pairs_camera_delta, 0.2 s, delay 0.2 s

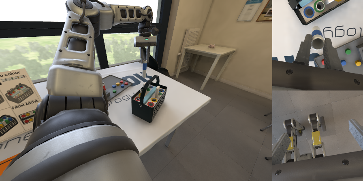R 369 169 11, 0 81 59, 53 50 -69, 110. L 51 -175 528, 4 90 44, -97 15 -21, 23. Base. Head 58 36. Camera 1191, 0 -81 -59

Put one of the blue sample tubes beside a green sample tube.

R: position x=+0 y=+0 z=+0 rotation rx=+0.0 ry=+0.0 rz=+0.1 | L: position x=+42 y=+41 z=-8 rotation rx=+0.2 ry=+5.0 rz=+3.2 grip=-23 | head pan=-0.1 tilt=+0.0
